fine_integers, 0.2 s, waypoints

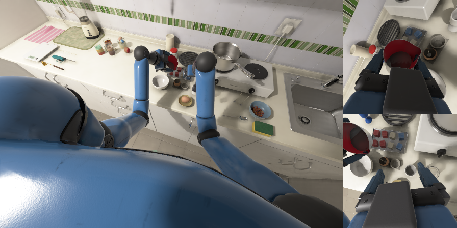R 597 68 157, 53 20 -82, 34 -94 0, 94. L 671 233 137, 67 -41 -62, -74 -34 -58, 81. Camera 91 21 632, 43 15 -89, 33 -94 0
59659,6800,15747,-28573,-5017,-8923,9400,67093,23292,13706,-20989,17255,-13047,8092

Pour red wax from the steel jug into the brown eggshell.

59629,6793,15771,-28568,-5018,-8932,9400,66343,21872,12966,-19521,17829,-12784,7101
